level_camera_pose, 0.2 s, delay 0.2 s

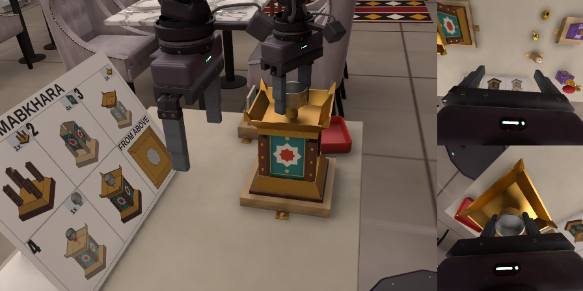R 108 342 689, 1 100 0, -75 0 -66, 53. L -47 275 471, 0 100 0, -32 0 -95, 110. Camera 1296, -4 53 85, 100 8 0
R527586422501600500425500434053 L488569368500600500468500405110

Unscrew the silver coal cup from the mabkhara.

R527585422500600499470499405047 L488569368500600500467500405110
